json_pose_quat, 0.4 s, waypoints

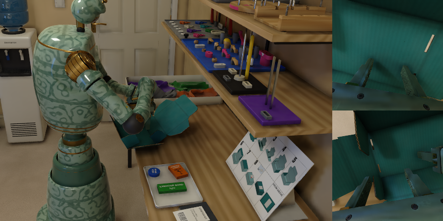R 362 -88 856, -3 1 -100, -13 99 2, 69. L 337 49 760, 10 -12 -99, -13 98 -13, 59. Base. Camera 117 -1636 1689, 20 88 -43, 98 -20 4
{"right": {"position": [0.362, -0.088, 0.856], "rotation": [0.012, 0.067, -0.998, -0.008], "gripper": 0.069}, "left": {"position": [0.337, 0.049, 0.760], "rotation": [0.046, -0.067, 0.995, -0.062], "gripper": 0.059}, "base": [0.000, 0.000, 0.000]}

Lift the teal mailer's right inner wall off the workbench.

{"right": {"position": [0.356, -0.067, 0.789], "rotation": [-0.045, 0.065, -0.997, -0.002]}, "left": {"position": [0.338, 0.050, 0.755], "rotation": [0.048, -0.066, 0.994, -0.067]}}
